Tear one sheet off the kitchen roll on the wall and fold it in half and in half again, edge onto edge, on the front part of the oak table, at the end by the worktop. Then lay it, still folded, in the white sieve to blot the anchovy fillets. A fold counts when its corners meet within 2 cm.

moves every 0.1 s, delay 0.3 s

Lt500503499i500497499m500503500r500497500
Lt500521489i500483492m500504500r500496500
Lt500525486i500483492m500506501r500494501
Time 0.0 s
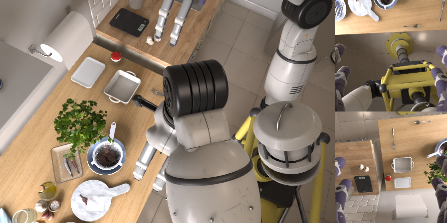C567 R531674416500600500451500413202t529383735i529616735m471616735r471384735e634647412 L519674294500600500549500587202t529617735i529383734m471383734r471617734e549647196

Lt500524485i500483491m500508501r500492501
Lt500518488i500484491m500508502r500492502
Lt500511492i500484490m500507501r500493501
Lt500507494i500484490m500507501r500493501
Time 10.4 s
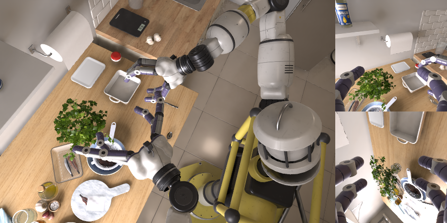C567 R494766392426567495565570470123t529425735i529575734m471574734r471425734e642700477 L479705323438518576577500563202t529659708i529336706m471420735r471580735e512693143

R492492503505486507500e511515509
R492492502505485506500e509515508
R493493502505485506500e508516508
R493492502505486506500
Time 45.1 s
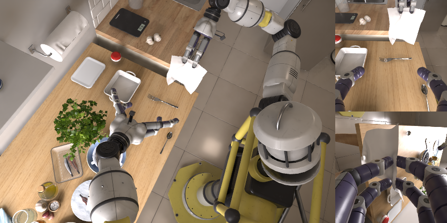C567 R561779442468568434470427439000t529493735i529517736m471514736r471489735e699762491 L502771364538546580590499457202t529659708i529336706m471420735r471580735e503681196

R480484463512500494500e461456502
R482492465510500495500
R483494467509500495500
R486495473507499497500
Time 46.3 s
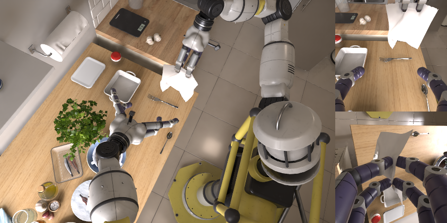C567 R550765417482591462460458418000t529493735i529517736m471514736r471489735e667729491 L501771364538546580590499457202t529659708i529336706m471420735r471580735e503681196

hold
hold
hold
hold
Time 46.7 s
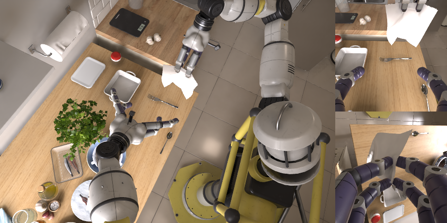C567 R549765417482591462461458418000t529493735i529517736m471514736r471489735e667729491 L501771364538546580590499457202t529659708i529336706m471420735r471580735e503681196

hold
hold
hold
R501508501497500501500 L505503503
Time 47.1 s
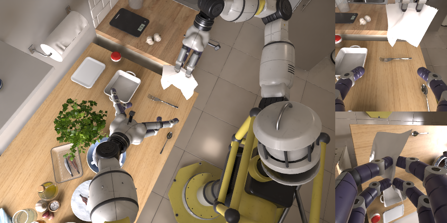C567 R549765417482591462461458418000t529493735i529517736m471514736r471489735e667729491 L501771364538546580590499457202t529659708i529336706m471420735r471580735e503681196

R501516502494500503500 L510506507
R503522506491500505500 L517510512
R505522509490501505500 L522512514
R508520513490501505500 L526515516
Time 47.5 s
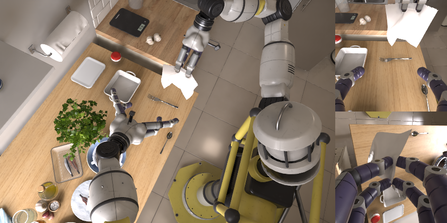C567 R549765417482590461461457419000t529493735i529517736m471514736r471489735e668731492 L502771364538546580590499457202t529659708i529336706m471420735r471580735e503681196

R510517518491500505500 L530516519
R511515521491500505500 L531518520
R511514520492500504500 L532518520
R510514519493501503500 L531518519
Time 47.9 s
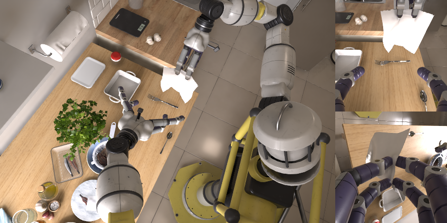C567 R550773419477584451463446424000t529493735i529517736m471514736r471489735e678744493 L509776369538546580590499457202t529659708i529336706m471420735r471580735e501683201

R509514519494501503500 L529517518
R509515518495500503500 L526515516
R509516517496500502500 L522512513
R508514514497500502500 L515509509
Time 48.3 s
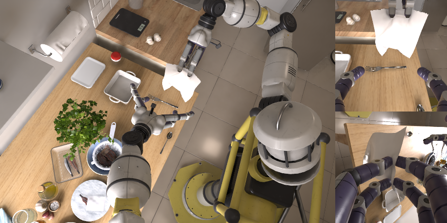C567 R555779427472575441467434432000t529493735i529517736m471514736r471489735e690755493 L523783379538547580590499457202t529659708i529336706m471420735r471580735e498687210

R506510511497501501500 L510506506
R504506507 L505503503
R501502503500500500500
hold
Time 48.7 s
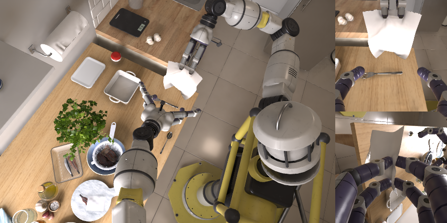C567 R558786435469569435470428438000t529493735i529517736m471514736r471489735e698762491 L533789385538547580590499457202t529659708i529336706m471420735r471580735e495693216

R500500499
hold
R500500500
hold
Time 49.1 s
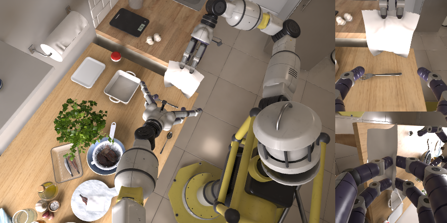C567 R559787437468567433471426440000t529493735i529517736m471514736r471489735e700764490 L535790387538546580590499457202t529659708i529336706m471420735r471580735e494694217

hold
hold
hold
hold
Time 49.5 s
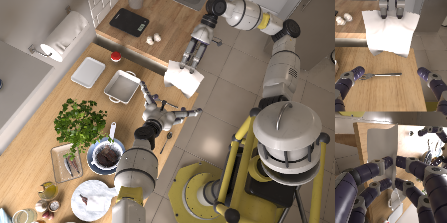C567 R559788437468567433470426440000t529493735i529517736m471514736r471489735e700764490 L535791387538546580590499457202t529659708i529336706m471420735r471580735e494694217

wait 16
Lm500508500r500492500
hold
hold
hold
hold
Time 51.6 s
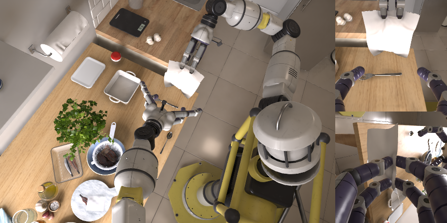C567 R559788437468567433470426440000t529493735i529517736m471514736r471489735e700764490 L535791387538546580590499457202t529659708i529336706m471420735r471580735e494694217

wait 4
L504503508500501500500
L509507518
L515512530500502500500
L518515537500502500500
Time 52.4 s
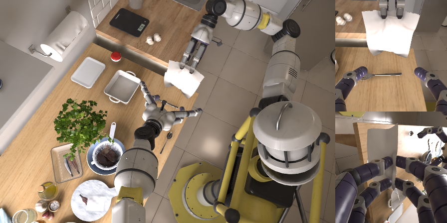C567 R559788437468567433470426440000t529493735i529517736m471514736r471489735e700764490 L535791387538546580590499457202t529659708i529336706m471427735r471573735e494694217

L521517543500502500500
L522518545501502500500
L522521545501502501500e501529544
L520524541501501501500e501531541
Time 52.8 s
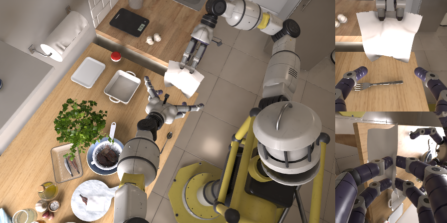C567 R559788437468567433470426439000t529493735i529517736m471514736r471489735e699763490 L539794396541546579589499454202t529659708i529336706m471427735r471573735e495697231

L517527532e498533532
L513529522e493535521
L507526511e489532509
L502518503e489524502
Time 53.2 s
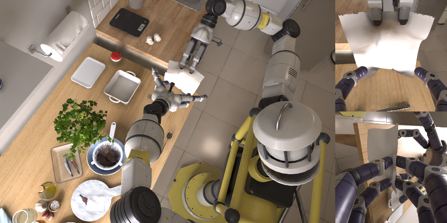C567 R559788437468568434470426439000t529493735i529517736m471514736r471489735e699763490 L549804417545547576586498449202t529659708i529336706m471427735r471573735e498706252

L499509500e492514498
Le496506498
hold
hold
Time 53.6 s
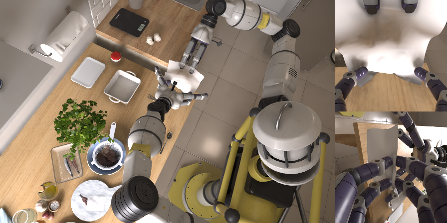C567 R559788437468567433470426439000t529493735i529517736m471514736r471489735e699763490 L553815424545547576587499450202t529659708i529336706m471427735r471573735e496717259

hold
hold
L500502500
L500504500
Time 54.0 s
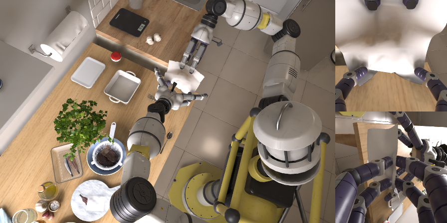C567 R559788437468567433470426440000t529493735i529517736m471514736r471489735e700764490 L552815424544546577587499451202t529659708i529336706m471427735r471573735e495719258

L500505500
L500504500
L500504500
L500505500
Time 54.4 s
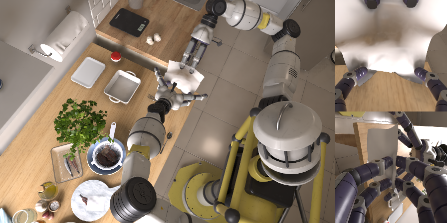C567 R559788437468567433470426440000t529493735i529517736m471514736r471489735e700763490 L552816424544547577587499451202t529659708i529336706m471427735r471573735e494719258

L500505500
L500505500
L500506500
L500500500m500499499
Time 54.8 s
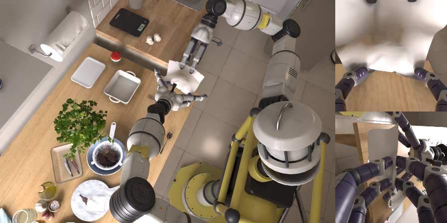C567 R559788437468567433470426440000t529493735i529517736m471514736r471489735e700763490 L552818424544546577587499451202t529659708i529336706m471427735r471573735e494721259

hold
Lm500498499
Lm500499500
Lm500500501
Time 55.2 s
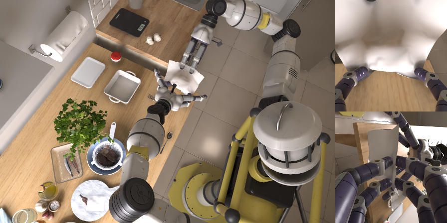C567 R559788437468567433470426439000t529493735i529517736m471514736r471489735e700763490 L552819424544546577587500451202t529659708i529336706m471428735r471573734e493722258

hold
Lm500501501
hold
Lm500502500
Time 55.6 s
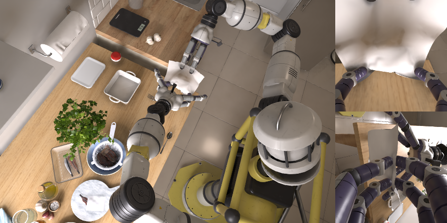C567 R559788437468567433470426440000t529493735i529517736m471514736r471489735e700763490 L552819424544546577587500451202t529659708i529336706m471427734r471573735e494721259

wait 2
Lm500501500
hold
Lm500500499
Lm500499499
hold
Lm500498500
Lm500499501
Lm500499502
Lm500499502
hold
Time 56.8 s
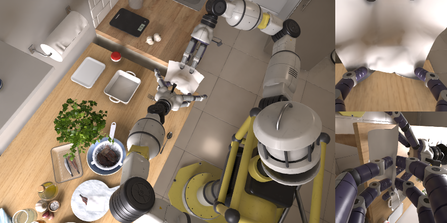C567 R559788437468567433470426440000t529493735i529517736m471514736r471489735e700763490 L552819424544546577587500451202t529659708i529336706m471427734r471573735e494721259

Lm500500501
Lm500500499
Lm500500498
Lm500499497
Lm500499497
Lm500499499
Lm500500501
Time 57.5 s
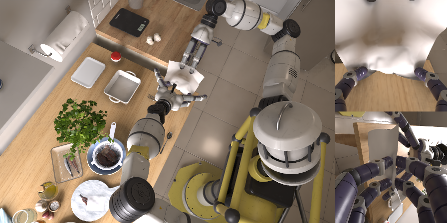C567 R559788437468567433470426440000t529493735i529517736m471514736r471489735e700763490 L552818424544546577587500451202t529659708i529336706m471427735r471573735e494721259

hold
hold
Lm500501502
Lm500501501
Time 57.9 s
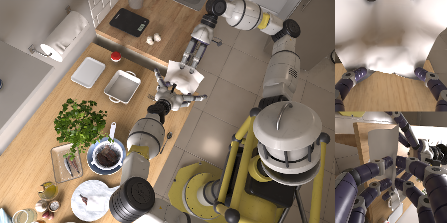C567 R559788437468567433470426440000t529493735i529517736m471514736r471489735e700763490 L552819424544546577587499451202t529659708i529336706m471427733r471573735e494721259

Lm500501501
hold
hold
Lm500501500
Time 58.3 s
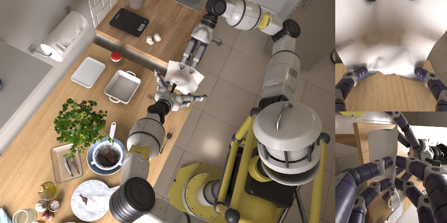C567 R559788437468567433470426440000t529493735i529517736m471514736r471489735e700763490 L552819424544546577587500451202t529659708i529336706m471427735r471573735e494721259

hold
Lm500501499
hold
Lm500500499
hold
Lm500499500
Lm500498501
hold
Lm500498502
hold
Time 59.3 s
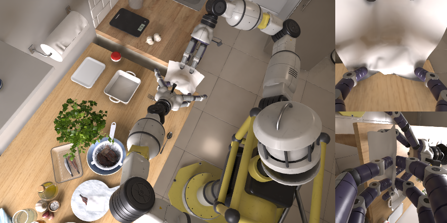C567 R559788437468567433470426440000t529493735i529517736m471514736r471489735e700763490 L552819424544546577587500451202t529659708i529336706m471427734r471573735e494721259

Lm500499501
Lm500500499
L500502500m500501498
L501503500500500500500m500501498
Lm500501498
Lm500501499
